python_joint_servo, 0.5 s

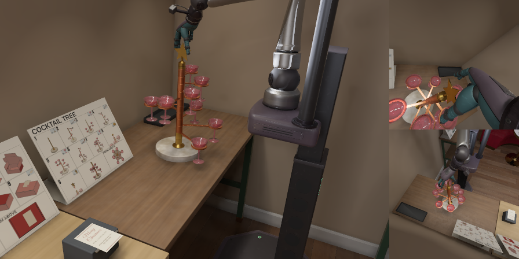R joints 59 8 76 102 -43 60 71, 505 8 495, 0 0 -100, 77 -63 -1, 96, tips 15 -12 123, 23 106 124, 6 106 125, -10 40 66, -21 39 59. Torso joints 782. Base. Camera -151 1326 775, 37 -84 -41, -90 -42 6
arm.servo_j([1.035, 0.133, 1.323, 1.773, -0.751, 1.048, 1.240])
arm.gripper.move(0.096)
arm.move_thumb(0.015, -0.012, 0.123)
arm.move_index(0.023, 0.106, 0.124)
arm.move_middle(0.006, 0.106, 0.125)
arm.move_ring(-0.010, 0.040, 0.066)
arm.move_little(-0.021, 0.039, 0.059)
torso.move(0.782)
base.move(0.000, 0.000, 0.000)

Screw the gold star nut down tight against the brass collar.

arm.servo_j([1.190, -0.062, 1.208, 1.834, -0.174, 0.723, 0.396])
arm.move_middle(0.007, 0.106, 0.125)
